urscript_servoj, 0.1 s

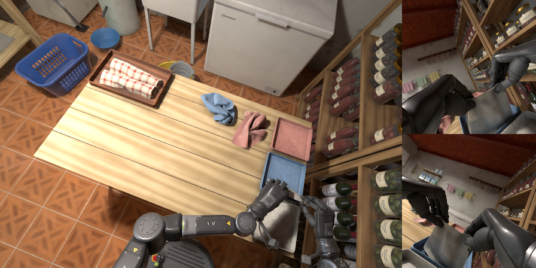R joints 18 38 -7 98 67 -26 -13, 592 -284 122, 65 40 -65, 68 9 73, 0, tips 17 38 125, 19 52 126, 4 48 126, -13 48 122, -27 49 109. L joints 59 0 -75 74 -22 -38 89, 599 -202 121, 58 -48 -66, -66 21 -73, 0, tips 17 -40 125, 20 -54 127, 4 -49 125, -13 -47 121, -27 -49 109. Torso joints 330. Base. Camera 385 134 858, 39 5 -92, 35 -93 9
servoj([0.3162, 0.6630, -0.1171, 1.7025, 1.1772, -0.4531, -0.2253]) # right
rq_move(255) # right
set_thumb([0.017, 0.038, 0.125]) # right
set_index([0.019, 0.052, 0.126]) # right
set_middle([0.004, 0.048, 0.126]) # right
set_ring([-0.013, 0.048, 0.122]) # right
set_little([-0.027, 0.049, 0.109]) # right
servoj([1.0346, -0.0013, -1.3063, 1.2851, -0.3775, -0.6698, 1.5523]) # left
rq_move(255) # left
set_thumb([0.017, -0.040, 0.125]) # left
set_index([0.020, -0.054, 0.127]) # left
set_middle([0.004, -0.049, 0.125]) # left
set_ring([-0.013, -0.047, 0.121]) # left
set_little([-0.027, -0.049, 0.109]) # left
set_torso([0.330])
set_base([0.000, 0.000, 0.0000])

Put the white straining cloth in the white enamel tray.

servoj([0.2634, 0.6769, -0.0881, 1.7552, 1.1516, -0.4635, -0.1882]) # right
set_thumb([0.018, 0.062, 0.115]) # right
set_index([0.019, 0.035, 0.119]) # right
set_middle([0.004, 0.040, 0.122]) # right
servoj([1.0173, 0.0146, -1.3132, 1.3435, -0.3688, -0.7107, 1.5433]) # left
set_thumb([0.018, -0.065, 0.114]) # left
set_index([0.020, -0.035, 0.119]) # left
set_middle([0.004, -0.043, 0.122]) # left
set_little([-0.027, -0.050, 0.109]) # left
set_base([0.000, 0.000, -0.0001])
